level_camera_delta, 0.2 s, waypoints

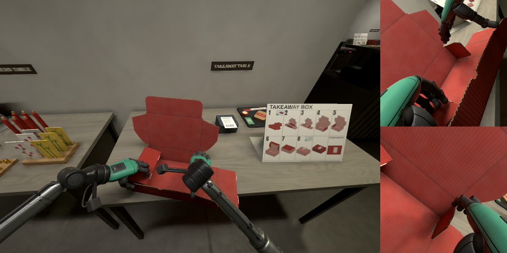R 22 494 296, 1 100 4, 14 -4 99, 96, tips 15 -37 106, 21 130 107, 4 130 108, -12 131 105, -30 123 86. L -198 504 281, 18 97 15, -74 23 -63, 50, tips 15 -13 124, 21 -78 125, 4 -79 125, -13 -76 122, -28 -75 110. Base. Head -5 35. Camera 1368, 0 63 78, 100 -1 0

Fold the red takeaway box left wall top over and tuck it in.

R501506501498500500500t499500500i500500500m500500500r500500500l500501498 L500501500500500500499t500498500i500500500m500500500r500503500l500500500 B500500500
